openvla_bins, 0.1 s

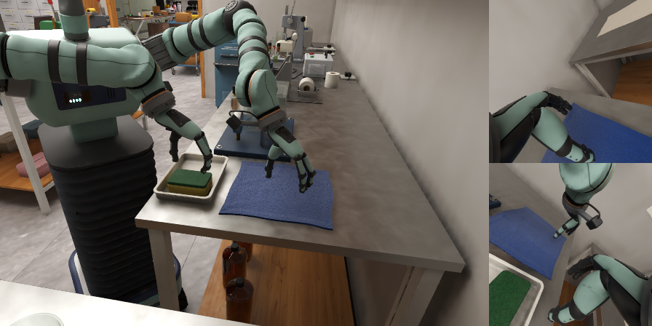R -112 -3 635, -3 86 51, 90 24 -36, 62, tips 13 2 104, 18 77 106, 3 77 105. L 88 37 656, -5 89 46, -81 -30 50, 72, tips 12 2 104, 18 -82 105, 3 -82 105. Camera 427, 3 -87 -48

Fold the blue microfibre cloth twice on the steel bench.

138 137 132 128 125 124 196 128 128 128 128 128 128 128 128 128 136 134 126 128 116 122 227 128 128 128 128 128 128 128 128 128
